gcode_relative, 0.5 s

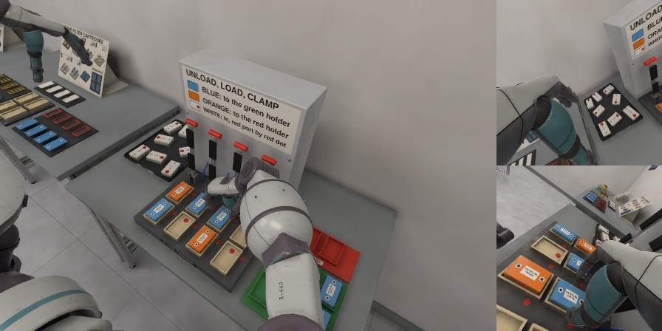R 630 -237 68, -1 0 -100, 1 100 0, 62, tips 21 17 153, 30 99 155, 6 100 154. L 556 271 441, 0 0 -100, -100 0 0, 119, tips 21 14 152, 30 -130 154, 6 -130 154. Base. Camera 224 -557 795, 62 35 -70, 54 -84 6

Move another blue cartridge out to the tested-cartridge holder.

T1 G91 G1 X-1.7 Y0.7 Z-9.8 A-0.2 B0.0 C0.1 S62.5
